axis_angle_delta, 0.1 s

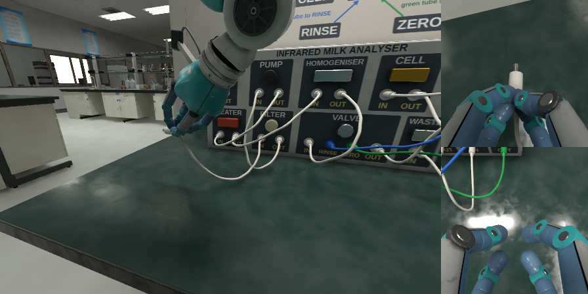R 449 -369 225, 57 0 -82, -57 -71 -40, 22, tips 0 -18 123, 18 0 123, 0 18 123, -18 0 123. L 451 213 126, 22 70 -68, 82 25 52, 0, tips 0 3 122, 6 0 124, 0 -9 122, -10 0 123. Base. Head 19 19. Camera 166 30 197, 89 31 -33, 32 -95 0

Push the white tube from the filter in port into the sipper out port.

right position: 0.0 0.0 0.0; gripper: 2.3; thumb: 0.0 0.0 0.0; index: 0.0 0.0 0.0; middle: 0.0 0.0 0.0; ring: 0.0 0.0 0.0
left position: 1.2 -0.1 1.2; rotation: 0.01 -0.02 -1.00 7.4; thumb: 0.0 -2.0 -1.5; index: -3.2 0.0 -2.8; middle: 0.0 2.7 -2.2; ring: 2.9 0.0 -2.3
